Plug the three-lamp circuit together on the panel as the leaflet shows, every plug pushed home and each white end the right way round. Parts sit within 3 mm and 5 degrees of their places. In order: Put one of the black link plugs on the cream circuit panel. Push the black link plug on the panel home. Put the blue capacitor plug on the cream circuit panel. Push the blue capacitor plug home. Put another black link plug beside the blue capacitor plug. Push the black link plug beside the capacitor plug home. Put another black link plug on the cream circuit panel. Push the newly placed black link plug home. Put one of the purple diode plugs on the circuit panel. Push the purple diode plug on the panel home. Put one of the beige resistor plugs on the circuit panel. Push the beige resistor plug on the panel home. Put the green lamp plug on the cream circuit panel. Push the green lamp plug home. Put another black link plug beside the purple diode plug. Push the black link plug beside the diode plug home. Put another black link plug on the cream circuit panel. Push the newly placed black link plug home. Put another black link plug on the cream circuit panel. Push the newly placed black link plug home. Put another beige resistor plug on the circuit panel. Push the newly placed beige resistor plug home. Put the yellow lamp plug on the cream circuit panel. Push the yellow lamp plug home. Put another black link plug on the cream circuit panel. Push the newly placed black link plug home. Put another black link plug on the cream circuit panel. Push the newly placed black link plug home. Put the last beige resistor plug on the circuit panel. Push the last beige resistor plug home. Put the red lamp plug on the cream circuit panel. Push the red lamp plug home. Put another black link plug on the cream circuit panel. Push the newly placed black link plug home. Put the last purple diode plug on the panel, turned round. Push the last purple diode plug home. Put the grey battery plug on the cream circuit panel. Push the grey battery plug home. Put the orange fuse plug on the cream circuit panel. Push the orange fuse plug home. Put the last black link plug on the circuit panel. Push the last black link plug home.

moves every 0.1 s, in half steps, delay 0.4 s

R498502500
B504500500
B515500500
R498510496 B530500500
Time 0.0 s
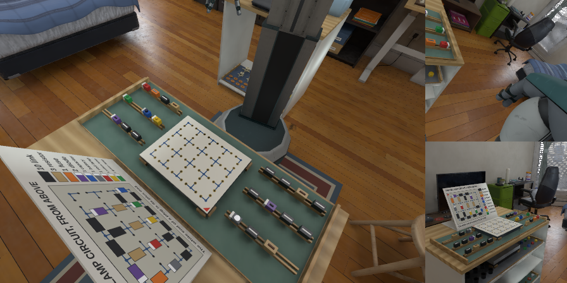C556 R516590463500600500400500507096t515488623i521606624m504606625e503460468

B542500500
B551500500
B558500499
B559500499
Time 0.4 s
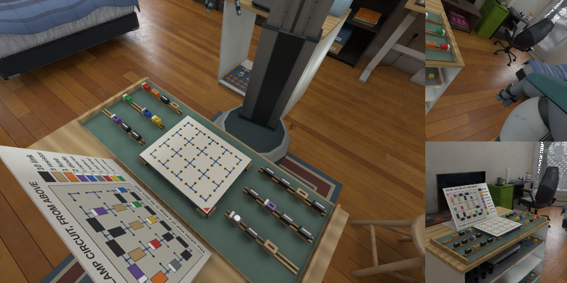C556 R515590458500600499400500507096t515488623i521606624m504606625e500461462

B555500500
B547500500
B537500500
B524500500
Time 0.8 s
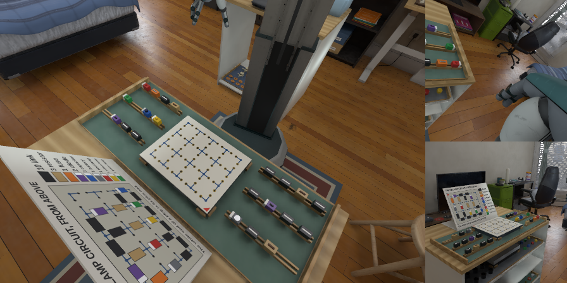C556 R500591436501600500400501507096t515488623i521606624m504606625e490461440

B510500500
hold
hold
hold
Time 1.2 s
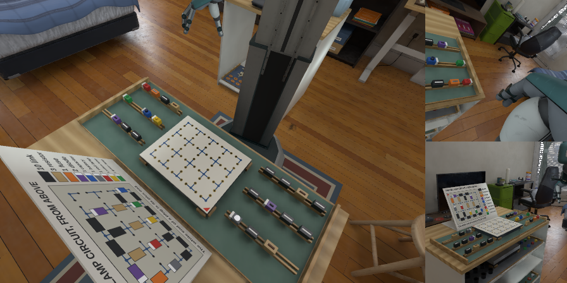C556 R495590419500600500400500507096t515488623i521606624m504606625e482461425

hold
hold
hold
hold
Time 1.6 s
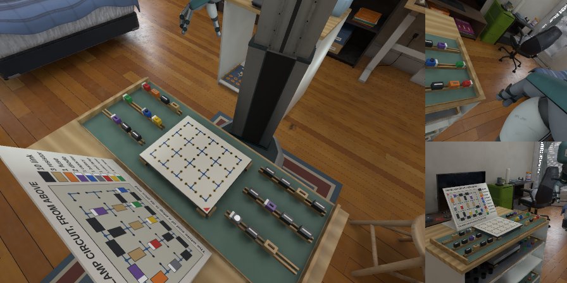C556 R495590420500600500400500507096t515488623i521606624m504606625e482461425

hold
hold
R498504500
R498504498
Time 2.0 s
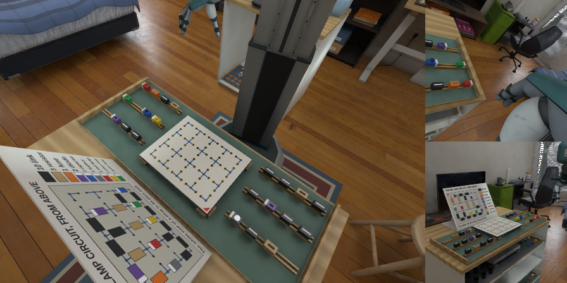C556 R496590420500600500400500507096t515488623i521606624m504606625e482461425

R497508494500498498500
R497508490500496498500
R494508483498496498500
R491512477498494496500
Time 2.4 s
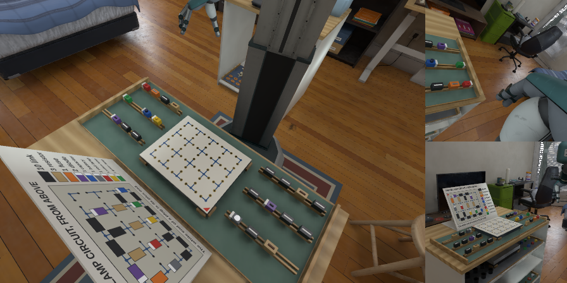C556 R495590420500600500400501507096t515488623i521606624m504606625e483460425

R490514467497490494500
R487512459497488492500
R486512449497486490500
R486510439497484490500
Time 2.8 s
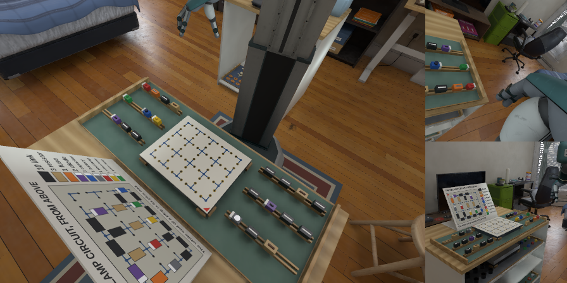C556 R494590417502600499400503503096t515488623i521606624m504606625e483458421

R489508429497482488500
R490506423497482488500
R494506420499482488500
R498504418498482486500
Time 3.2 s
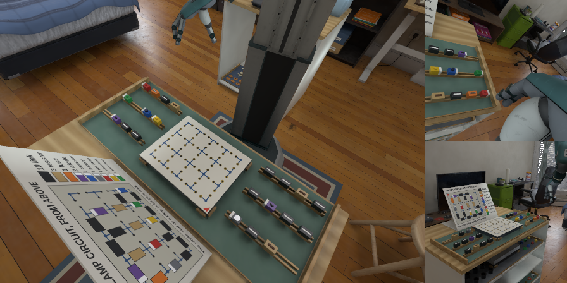C556 R491591404510599497401510491096t515488623i521606624m504606625e485454410

R504502417499482488500
R510500416500482488500
R516498415502482488500
R520496415502482488500
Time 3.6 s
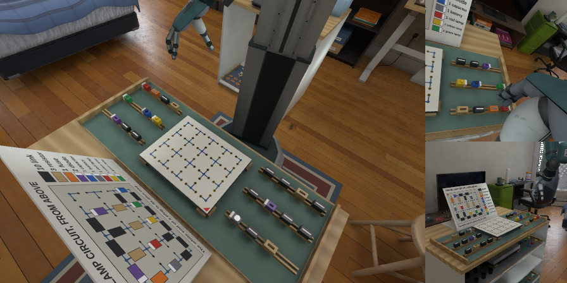C556 R490591389519598498404519479096t515488623i521606624m504606625e491448395

R526492416502482488500
R534488417504482487500
R540484416505482489500
R544482416505482489500
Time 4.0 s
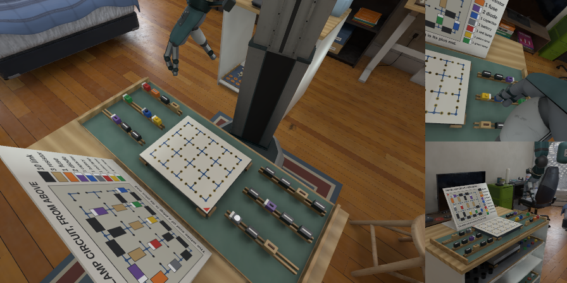C556 R493588372528596503410528466096t515488623i521606624m504606625e500443382

R548482417505482489500
R555480421507482489500
R559476424507482491500
R561474426507482491500
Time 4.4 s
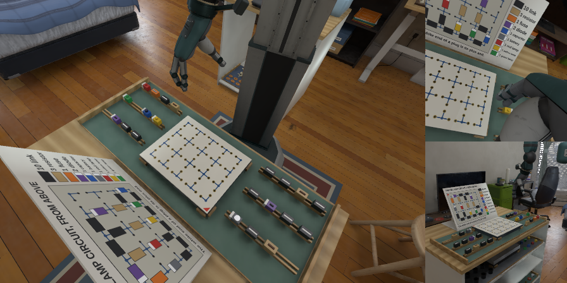C556 R502583352537592512420538454096t515488623i521606624m504606625e511438372

R568472431509482491500
R572470434509482493500
R575468442509484493500
R578466450509484493500
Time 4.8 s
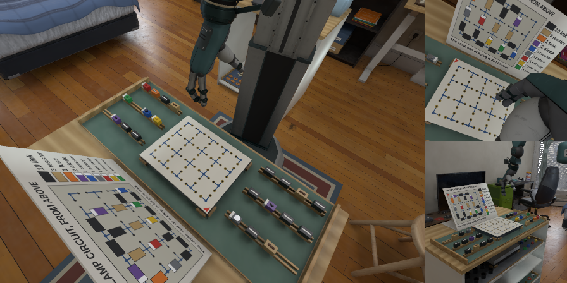C556 R513577338540589521429545446096t515488623i521606624m504606625e524433365

R577466458509484495500
R572468465509484495500
R565470472508486497500
R558474477508490497500
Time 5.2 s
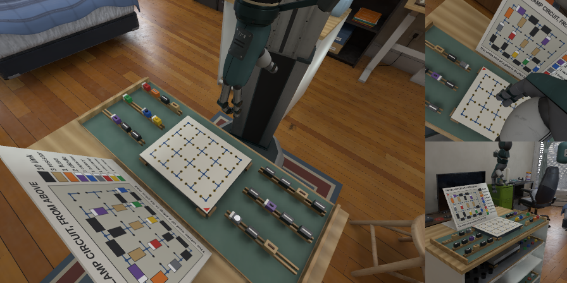C556 R530568326541585533439553441096t515488623i521606624m504606625e538428361

R548480482506492497500
R539486487506494499500
R527492493504494500500
R518498496502496500500
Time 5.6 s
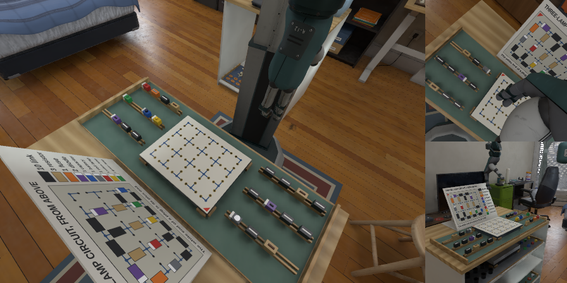C556 R544559320539581543446558439096t515488623i521606624m504606625e548425361

R510504499
R504506500
hold
hold
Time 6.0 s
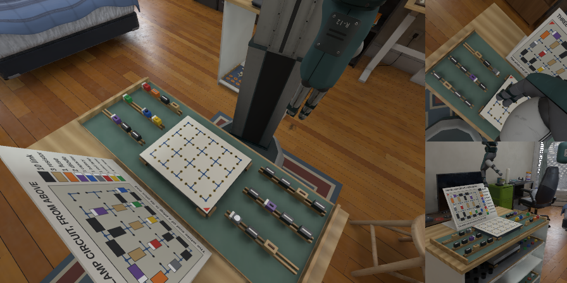C556 R551555318538580547449560438096t515488623i521606624m504606625e552423362

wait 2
R500510500
R500512500
R500514500
hold
R500510500
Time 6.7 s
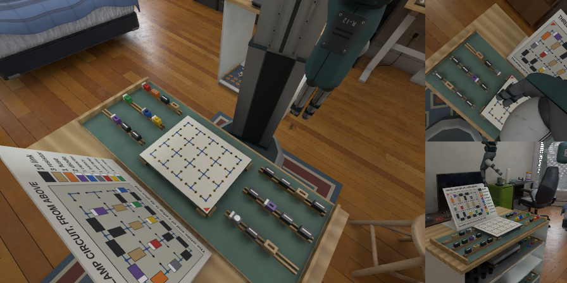C556 R551555318538580547449560438096t515488623i521606624m504606625e552423362

hold
hold
hold
R500512500
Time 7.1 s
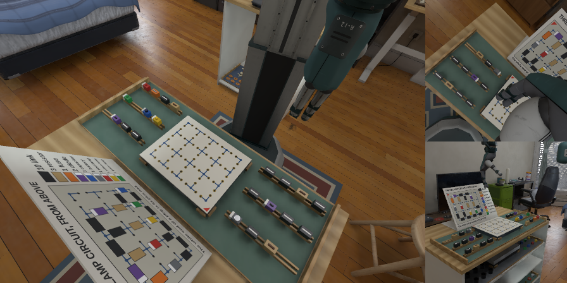C556 R551556318538580547449560438096t515488623i521606624m504606625e552424361

R500522500e500514500
R498532500e500526502
R498538500e500532502
R500546500e500538498
R500554500e499544494
R500556500e499546494
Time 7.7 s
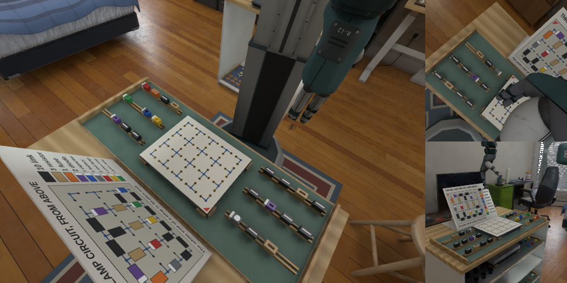C556 R551560318538580547449560438096t515488623i521606624m504606625e552427361

R500554500e500544496
R500550500e500542498
R500544500e500538502
R500544500e500538502
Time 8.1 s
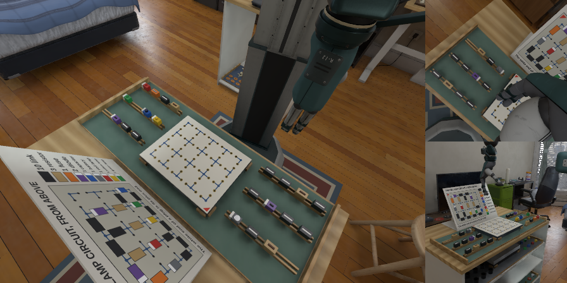C556 R551569318538580547450560438096t515488623i521606624m504606625e552436360

R500548500e500540500
R500548500e500540500
R500548500e500540500
R500546502e500540500
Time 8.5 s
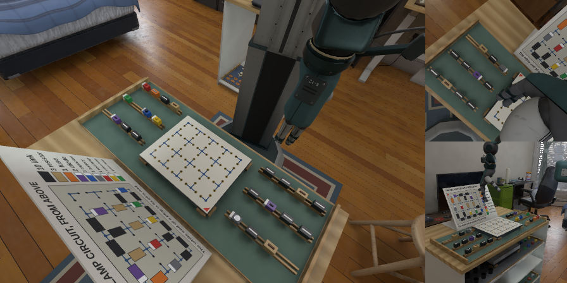C556 R551578318538580547449560438096t515488623i521606624m504606625e552445360

R500546502e500538500
R500544500e500538500
R500544500e500538500
R500546500e500540500
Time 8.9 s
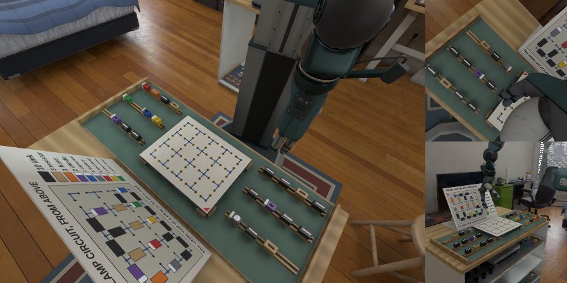C556 R551587318538580547449560438096t515488623i521606624m504606625e552454360

R500546500e500540500
R500548500e500540500
R500548500e500540500
R500546500e500540500
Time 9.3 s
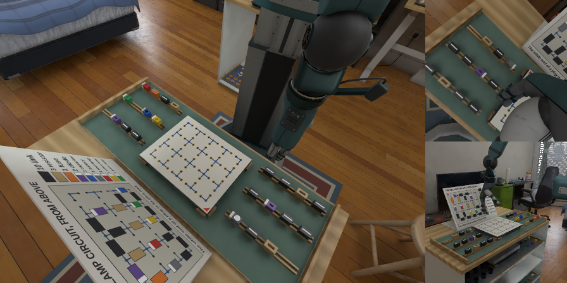C556 R551597318538580547449560438096t515488623i521606624m504606625e552462360

R498546500e500540500
R498548500e500540500
R500548500e500540500
R500548500e500540500
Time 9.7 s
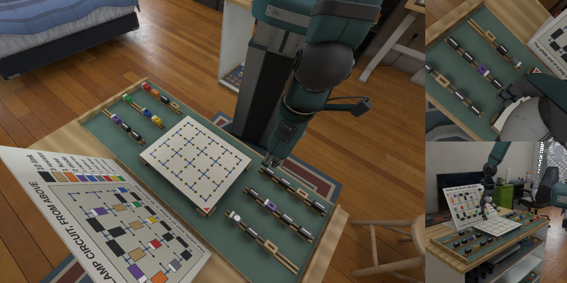C556 R551605318538580547450560438096t515488623i521606624m504606625e552471360

R500546500e500540500
R500540500e500536504
R500532500e501530508
R500522502
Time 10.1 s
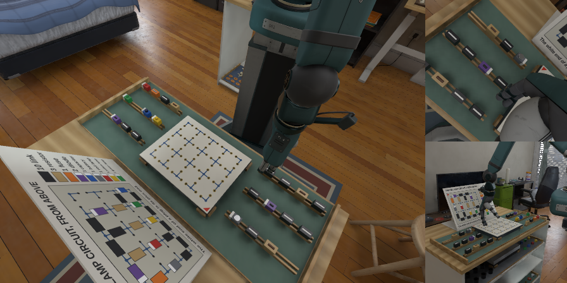C556 R551613318538580547449560438096t515488623i521606624m504606625e552480360

hold
R500510500
hold
hold
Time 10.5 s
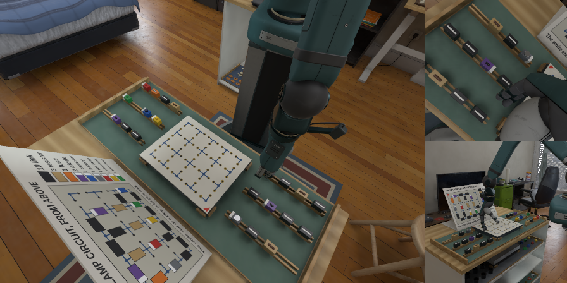C556 R551618318538580547449560438096t515488623i521606624m504606625e552486361

hold
Rt507504501i500503499m500501500
Rt537527501i501509496m500509499
Rt558557487i503525486m500522495
Rt550582467i505530479m500539483
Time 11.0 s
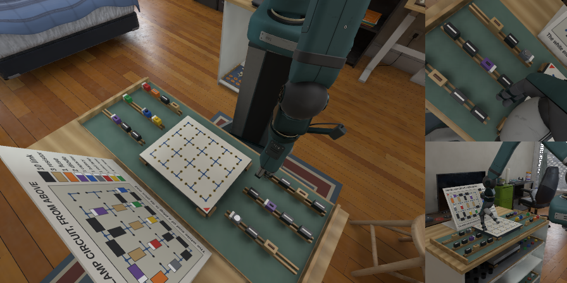C556 R551619318538580547449560438096t515488623i521606624m504606625e552486361

Rt510588453i504527478m500535479
Rt485562464i503516485
Rt479531482i501506494m500509491
Rt489509496i500500499m500503498
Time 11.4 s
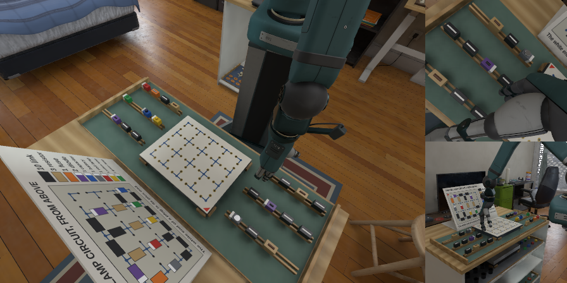C556 R551619318538580547449560438074t574540612i524627613m504630620e552486361

Rt496502499i499481511m501489508
Rt501498502i498459511m501463518
Rt503496503i497449501m501443510
Rt505496502i498463492m500448498
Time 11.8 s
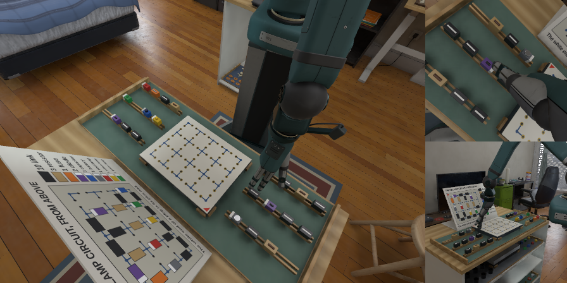C556 R551619318538580547449560438030t561601576i526638604m504653603e552486361

Rt503497502i499482492
Ri500494496
Rm500496498
Rt502498501
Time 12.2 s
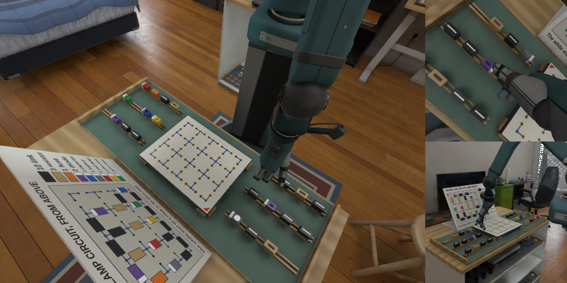C556 R551619318538580547449560438000t563598579i523586609m505596617e552486361

Rt504491506
Rt504491506
Rt505491505
Rt506491503
Rt507491502
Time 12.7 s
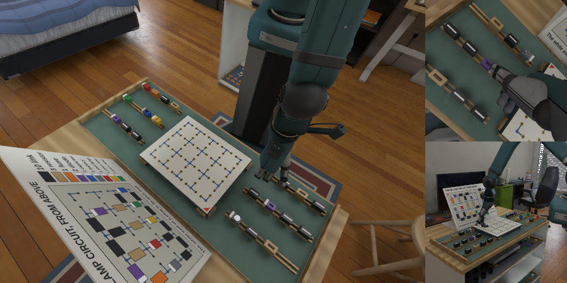C556 R551619318538580547449560438000t565595580i523580605m505584611e552486361

Rt508490502
Rt509489502
Rt509488502
Rt508488501
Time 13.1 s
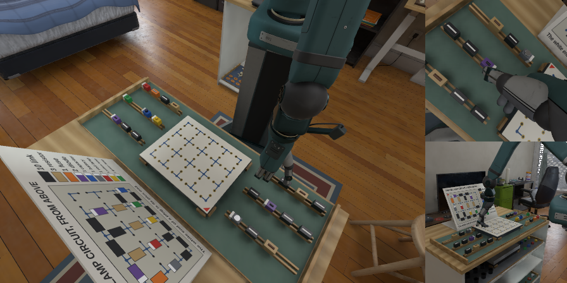C556 R551619318538580547449560438000t571583587i523580605m505584611e552486361

Rt508488501
Rt507487500
Rt508487500
Rt506493497
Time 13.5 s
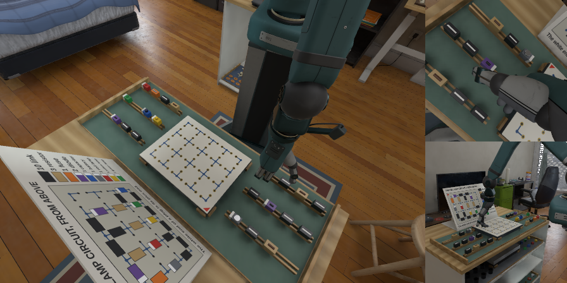C556 R551619318538580547449560438000t582570589i523580605m505584611e552486361

Rt505491499
Rt504493499
Rt503494499
Rt501497500
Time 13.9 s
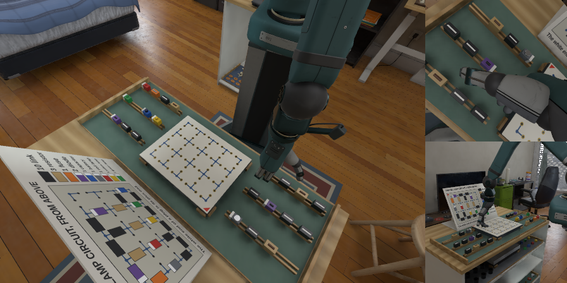C556 R551619318538580547449560438013t592554589i523580605m505584611e552486361

hold
hold
hold
hold
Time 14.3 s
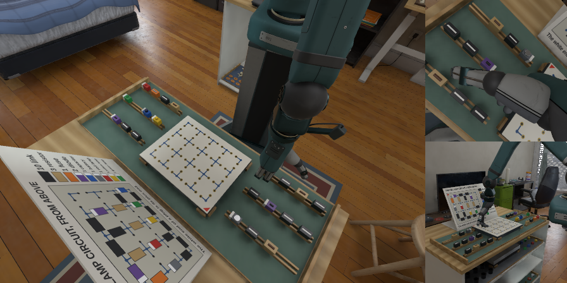C556 R551619318538580547449560438021t595547588i523580605m505584611e552486361

Rt500499500
hold
hold
Rt502501498
Rt500500501
Rt500500501
Rt500499500
Rt500499500
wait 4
Rt503492499
Rt502494498
Rt506486498
Rt510468493
Rt509466493
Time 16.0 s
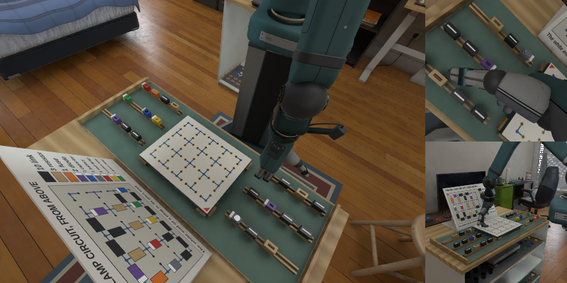C556 R551619318538580547449560438024t596544589i523580605m505584611e552486361

Rt504472493
Rt497484501
Rt493490507
Rt493494508
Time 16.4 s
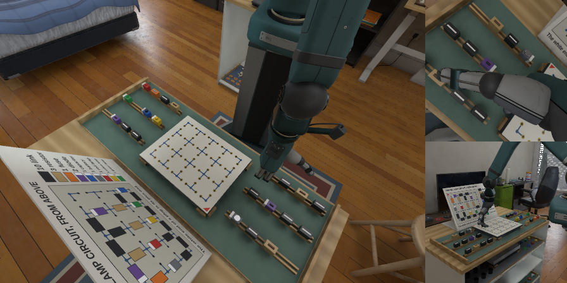C556 R551619318538580547449560438046t605521585i523580605m505584611e552486361

Rt492495509
Rt490496510
Rt489496510
Rt497499503
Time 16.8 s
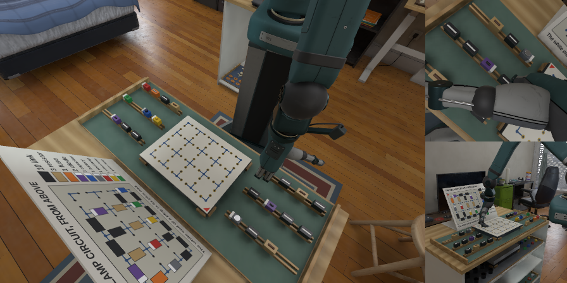C556 R551619318538580547449560438070t601497587i523580605m505584611e552486361

Rt488497509
Rt487497509
Rt487497509
Rt486497508
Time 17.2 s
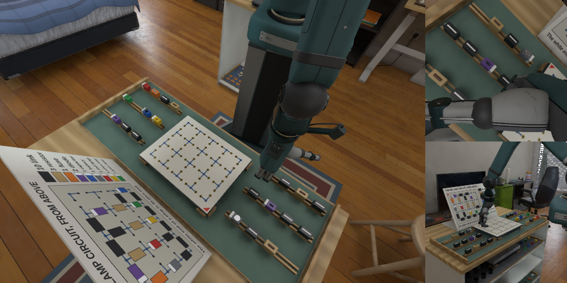C556 R551619318538580547449560438074t590493598i523580605m505584611e552486361

Rt485497508
Rt485497507
Rt485498506
Rt485499506
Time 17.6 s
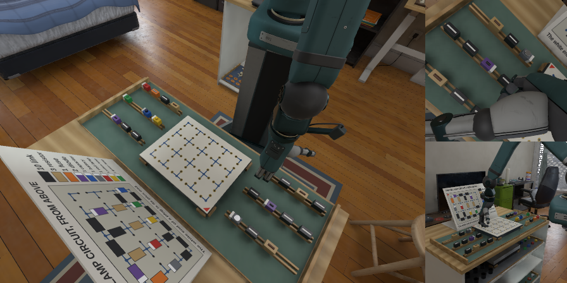C556 R551619318538580547449560438077t577490607i523580605m505584611e552486361

Rt484499505
Rt484500504
Rt484500504
Rt484500503
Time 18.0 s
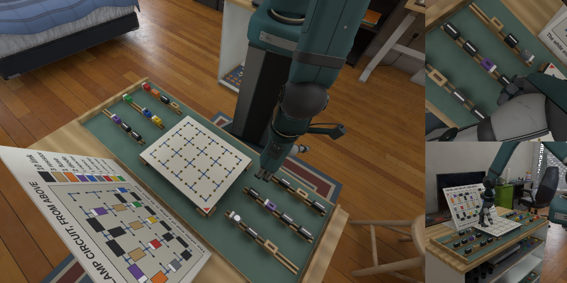C556 R551619318538580547449560438081t555486617i523580605m505584611e552486361

Rt495509502
Rt487520504
Rt487532505
Rt486533502
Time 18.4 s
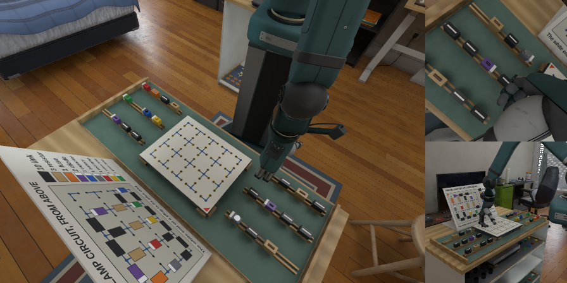C556 R551619318538580547449560438081t537486621i523580605m505584611e552486361

Rt491528499
Rt495518497
Rt498509498
hold
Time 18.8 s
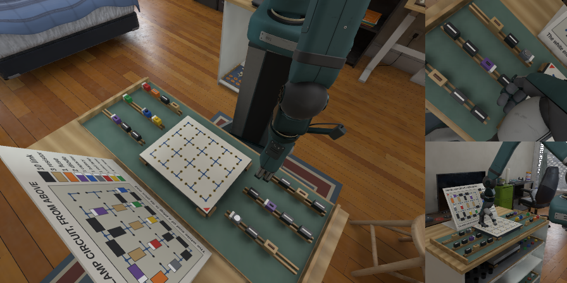C556 R551619318538580547449560438057t521510627i523580605m505584611e552486361

hold
hold
Rt500484500i500493504m499493504
Rt501475501i501493504
